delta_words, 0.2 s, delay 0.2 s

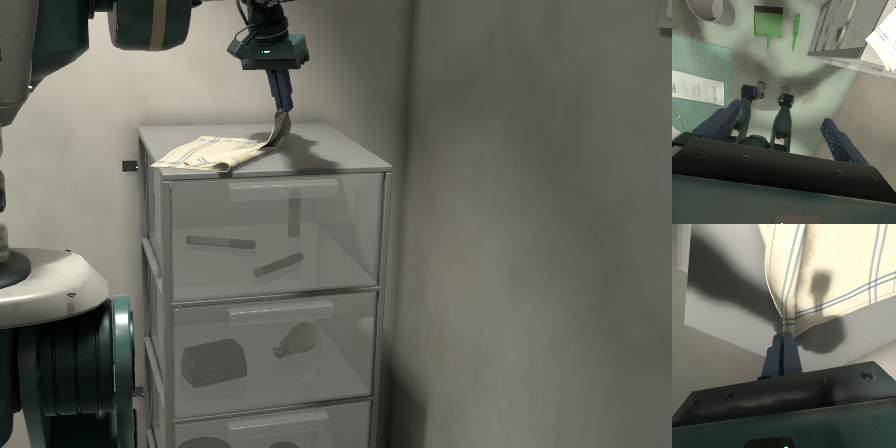R -82 266 1580, 20 96 21, -90 10 42, 3. L -425 96 1193, 0 100 0, 95 0 31, 110. Camera 564, 1 29 96, 100 -4 0

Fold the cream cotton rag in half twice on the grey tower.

R left 33 up 20 away 11 tipaway 2 ccw 13 tipright 12 open 2 L right 0
